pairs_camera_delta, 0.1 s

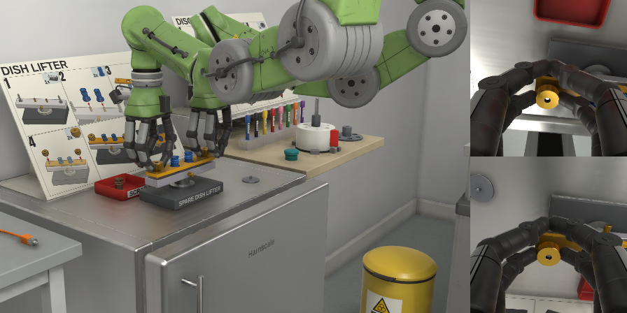R -50 -14 1299, 0 96 27, -49 23 -84, 0, tips 18 -4 146, 18 7 146, -18 18 146, -18 -18 146. L -168 10 1207, -1 97 26, 52 -22 83, 0, tips 19 5 146, 18 -5 146, -18 -18 146, -18 17 146. Base. Camera 422, 1 -96 -27

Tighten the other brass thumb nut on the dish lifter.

R: position x=+0 y=+0 z=+0 rotation rx=+0.0 ry=+0.1 rz=+0.0 grip=+1 thumb thumb_x=+0 thumb_y=+9 thumb_z=-4 index index_x=+0 index_y=-13 index_z=-7 middle middle_x=+0 middle_y=-13 middle_z=-5 ring ring_x=+0 ring_y=+14 ring_z=-5 | L: position x=+2 y=-2 z=+4 rotation rx=+0.3 ry=+16.8 rz=+4.8 thumb thumb_x=+0 thumb_y=-17 thumb_z=-9 index index_x=+0 index_y=+27 index_z=-16 middle middle_x=+0 middle_y=+24 middle_z=-10 ring ring_x=+0 ring_y=-24 ring_z=-11 | base forward=+0 left=+0 turn_left=+0.0
